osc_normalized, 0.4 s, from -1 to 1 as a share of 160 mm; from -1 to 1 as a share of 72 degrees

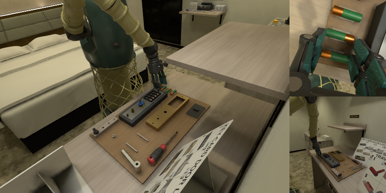R 533 148 43, 24 10 -97, 38 -93 0, 50. Base. Camera 1304 -265 620, -74 29 -61, 42 90 -9

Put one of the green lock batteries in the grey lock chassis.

[-0.003, 0.002, 0.021, 0.000, 0.000, 0.000, 0.26, 0.000, 0.000, 0.000]
